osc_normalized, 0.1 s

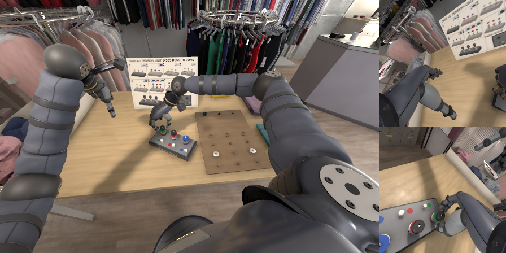R 549 -116 87, -1 -1 -100, 21 98 -1, 33, tips 15 23 124, 24 71 125, 7 71 125, -10 40 66, -21 39 60. L 609 47 238, 0 0 -100, -100 0 0, 96, tips 15 12 123, 21 -106 124, 4 -106 125, -13 -107 122, -28 -104 102. Base. Camera 120 -38 546, 59 -32 -74, -47 -88 0

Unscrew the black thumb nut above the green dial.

[-0.002, -0.001, 0.002, 0.003, 0.000, -0.197, 0.31, 0.000, 0.000, 0.000, 0.000, 0.000, 0.000, 0.000, 0.000, 0.000, 0.000, 0.000, 0.000, 0.000, 0.000, 0.000, 0.000, 0.000, 0.000, 0.000, 0.000, 0.000, -1.00, 0.000, 0.000, 0.000, 0.000, 0.000, 0.000, 0.000, 0.000, 0.000, 0.000, 0.000, 0.000, 0.000, 0.000, 0.000, 0.000, 0.000, 0.000]
